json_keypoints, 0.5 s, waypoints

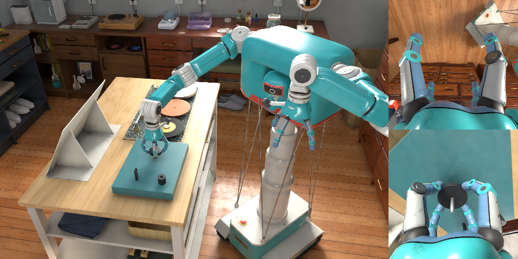R 585 -211 81, 0 0 -100, 53 85 0, 49, tips 0 -32 123, 30 0 123, 0 30 122, -32 0 122. L 403 334 395, 0 0 -100, 0 -100 0, 126, tips 0 73 123, 73 0 123, 0 -73 123, -73 0 123. Base. Camera 1130 846 1026, -47 -66 -58, -80 60 -3
{"right": {"points": [584.7, -210.4, 201.3, 566.7, -239.9, 81.4, 603.0, -181.6, 81.3], "thumb": [0.0, -31.8, 122.6], "index": [29.9, 0.0, 122.5], "middle": [0.0, 30.2, 122.4], "ring": [-32.1, 0.0, 122.5]}, "left": {"points": [403.0, 333.7, 515.0, 402.8, 260.6, 395.1, 402.7, 406.7, 395.0], "thumb": [0.0, 72.7, 123.1], "index": [72.8, 0.0, 123.1], "middle": [0.0, -72.8, 123.1], "ring": [-72.8, 0.0, 123.1]}, "base": [0.0, 0.0, 0.000]}

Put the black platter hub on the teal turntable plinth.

{"right": {"points": [583.4, -210.0, 200.4, 569.3, -233.4, 80.4, 597.8, -187.7, 80.3], "thumb": [0.0, -7.2, 111.8], "index": [0.9, -5.0, 108.1], "middle": [-4.0, 1.2, 108.4], "ring": [2.9, -4.0, 104.5]}, "left": {"points": [403.1, 333.5, 515.0, 403.0, 260.4, 395.1, 402.9, 406.5, 395.0]}, "base": [-0.1, 0.0, 0.000]}
